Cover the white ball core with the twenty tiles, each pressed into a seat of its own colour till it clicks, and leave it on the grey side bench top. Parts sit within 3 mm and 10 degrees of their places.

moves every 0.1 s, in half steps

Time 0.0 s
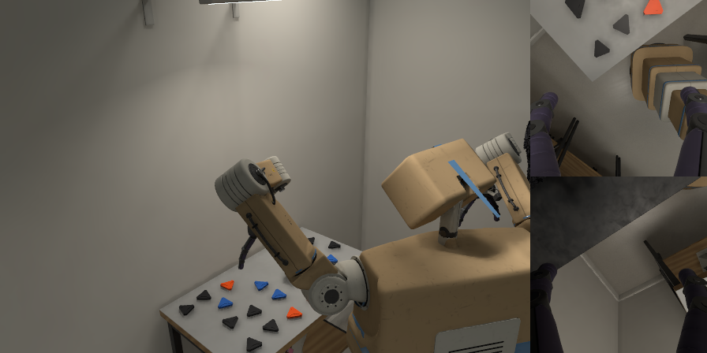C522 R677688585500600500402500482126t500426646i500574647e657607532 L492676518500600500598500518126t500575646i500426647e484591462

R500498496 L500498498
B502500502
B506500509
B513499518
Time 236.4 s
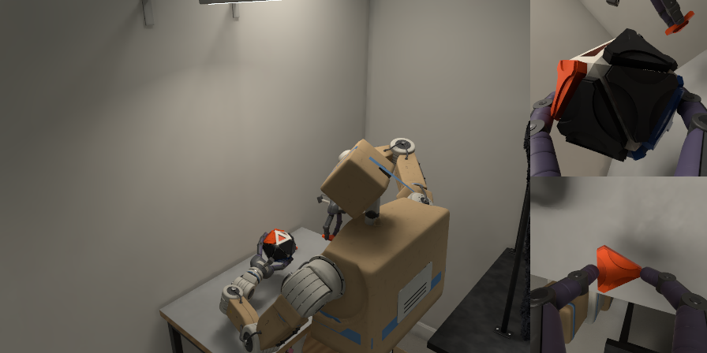C522 R553716620479597488560523577043t500471646i500531647e622639632 L501717602553485583568566468115t500564648i500433648e486725493

R409442484496476522500
R407446484495478524500
R405448482497478524500
R408454480499478524500
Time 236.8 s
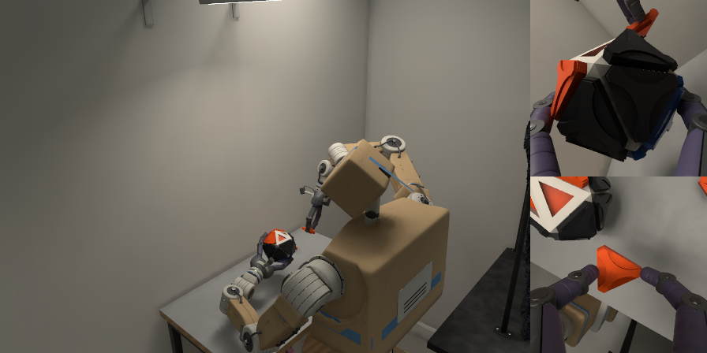C522 R534704617467592480542533585043t500471646i500531647e612636631 L501717602553485583568566468115t500564648i500433648e486725493

R412460480500480522500
R422470481500484520500
R430480482500486518500
R449494486501492512500
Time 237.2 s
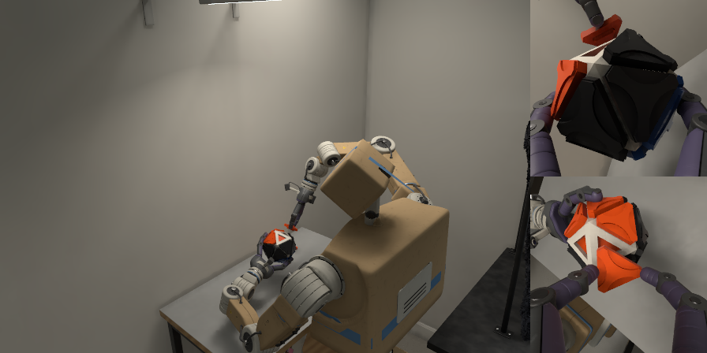C522 R515698612457586474524539589043t500471646i500531647e602635630 L501717601553485583568566468115t500564648i500433648e486725493

R465502488 L502496498
R483506492500500502500
hold
hold
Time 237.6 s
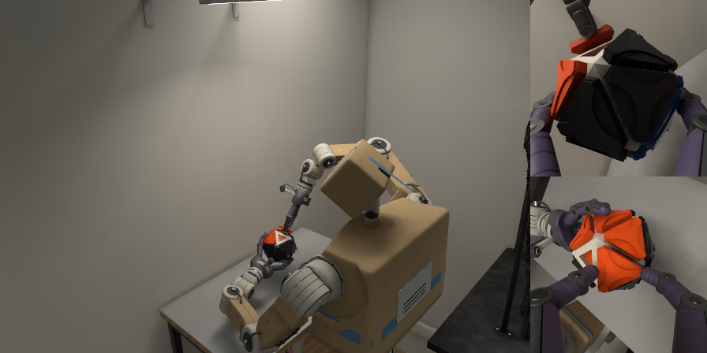C522 R511699612456586474523539589043t500471646i500531647e598636629 L501717602553485583568566468115t500564648i500433648e486725493

hold
hold
hold
hold
R502498496
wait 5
R501500494498500502500 Li500545503
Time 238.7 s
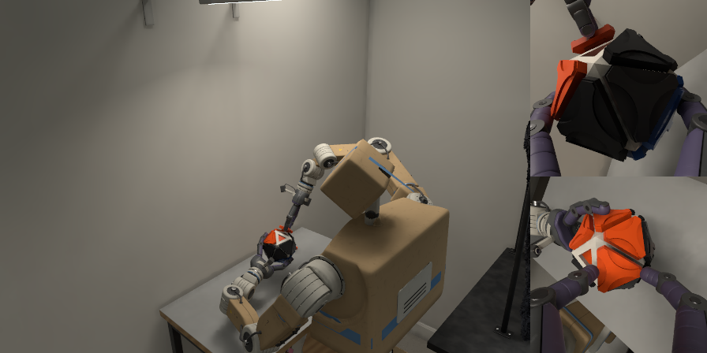C522 R511699611456586474523539589043t500471646i500531647e599636630 L501717602553485583568566468115t500564648i500433648e486725493

R499504490498500504500
R497508490498500504500
R495508491
R493508493
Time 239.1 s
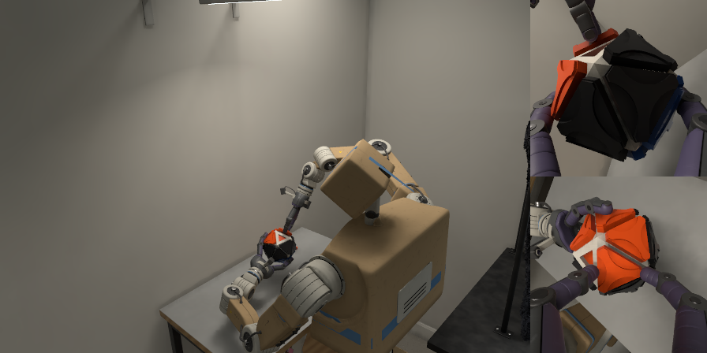C522 R511701610454585472522541588043t500471646i500531647e599638631 L501717602553485583568566468115t500564648i500433648e486725493

R495508493
R495508493
R495508493
R497506494
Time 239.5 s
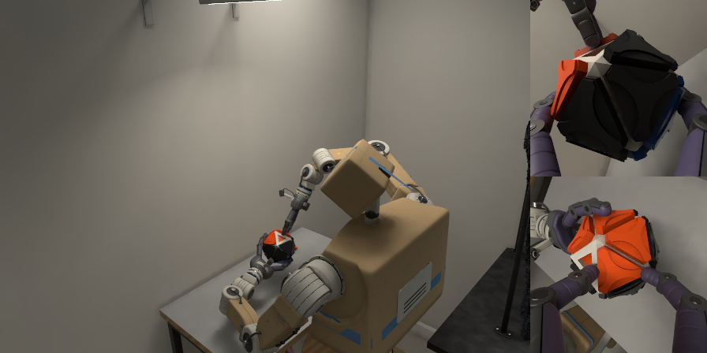C522 R509703610454585473523541588043t500471646i500531647e598639631 L500717601553485583568566468115t500565648i500433648e486725493

hold
R502496496 Li500544504
R506490497
R504490498
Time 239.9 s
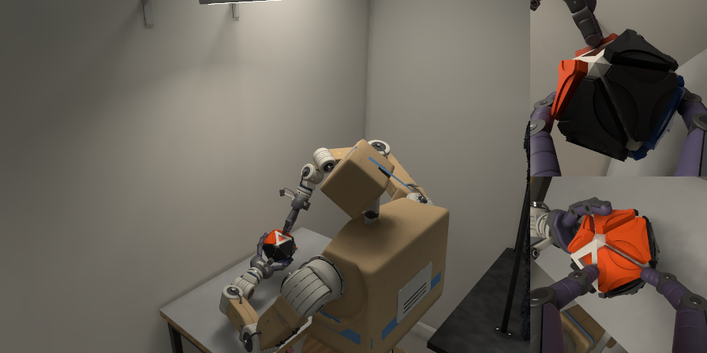C522 R510703610454585473523541589043t500471646i500531647e598639631 L501717601553485583568566468115t500565648i500433648e486725493

L502494498i500544503
R500496496t500507498i500488497
Rt500505499i500491498
hold
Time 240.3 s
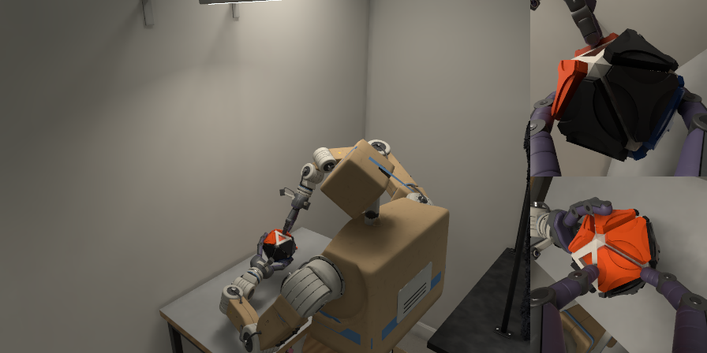C522 R510702610454585473522541588043t500471646i500531646e598639631 L501717601553485583568566468115t500565648i500433648e486725493

hold
hold
Lt500468503
hold
hold
hold
Li500543503
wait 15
R502494498t500503499i500495499
R506488501t500501500i500499500
R515474510t500498500i500502500
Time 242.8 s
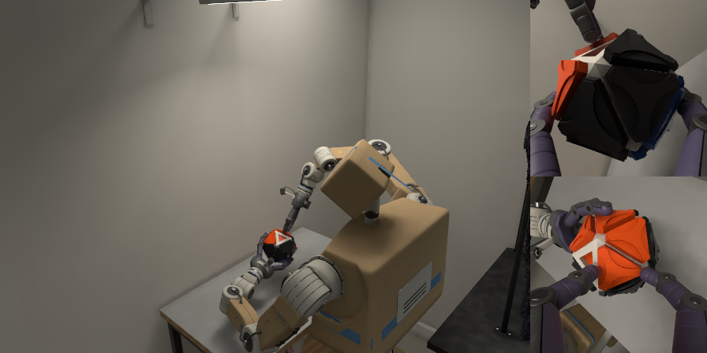C522 R511701610454585472522541588042t500472646i500530646e599639631 L501717602553485583568566468115t500565648i500433648e486725493

R524464523502504498500t500495500i500505500e517476494
R529470551505512490500t500487500i500511500
R532486578508518485500i500509500
R522516589510522481500 L500496496494500497500
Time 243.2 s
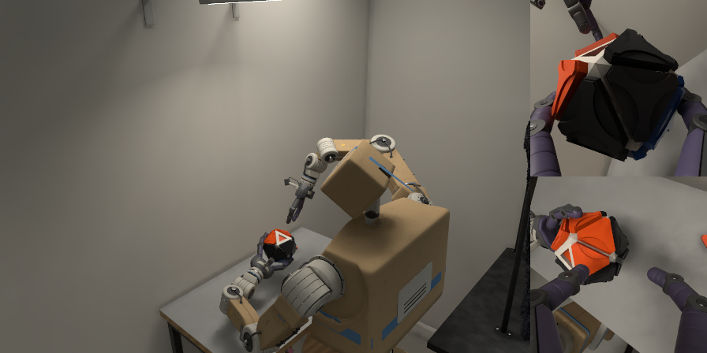C522 R516697623458588480533536587063t500460646i500540646e602634629 L501717601553485583568566468115t500565648i500433648e486725493

R512544590512524481500 L502496496486500496500
R503566585514524481500 L503494494478500496500
R499576578514524483500 L505494492475502493500
R496580570516524486500 L505494492473502493500
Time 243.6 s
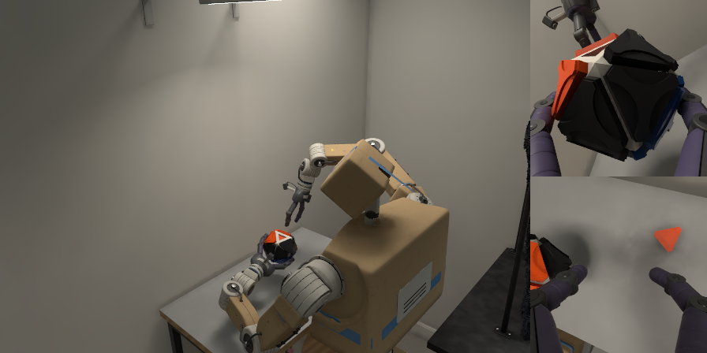C522 R517711642467594493552524582066t500458646i500541646e594636628 L502717601554497584571556457115t500565648i500433648e486725492

R495586566516526486500 L505494492473500493500
R494590558516526486500 L505494492473498493500
R492592551515524488500 L505494492473498493500
R493590542517524488500 L505494492475500493500
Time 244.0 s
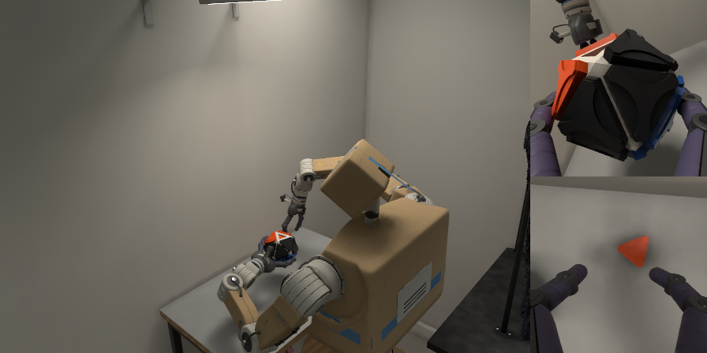C522 R516728653476597506565512575066t500458646i500541646e582646627 L502717600553510584574544449115t500565648i500433648e485724493

R495582530515520490500 L505494494478500496500
R496564516511514495500 L505494494484498496500t500467502
R500546504508508497500 L502494496490498497500
R502524498 L502494496
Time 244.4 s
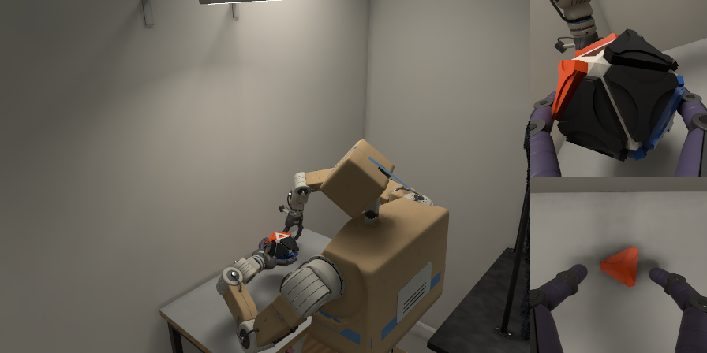C522 R515742659482597516574503568066t500458646i500541646e574655624 L503717599553519583575535444115t500565648i500433648e484723494

R502508496502502500500 L502494496498500500500
Lt500468503
L500496498
hold
